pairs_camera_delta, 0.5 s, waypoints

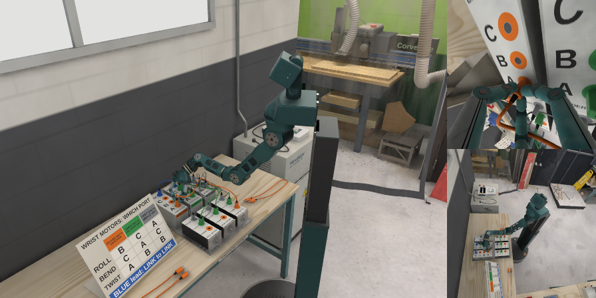R -243 270 1830, -20 98 -4, 97 20 15, 11, tips 0 -16 152, 7 4 148, -15 9 151. Base. Camera 1252, -2 -88 -48

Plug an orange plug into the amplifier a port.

position x=+1 y=+9 z=+3 rotation rx=+0.1 ry=+0.1 rz=-0.3 grip=-11 thumb thumb_x=-1 thumb_y=+17 thumb_z=-9 index index_x=-6 index_y=-3 index_z=-3 middle middle_x=+19 middle_y=-17 middle_z=-13 | base forward=+0 left=+0 turn_left=+0.0
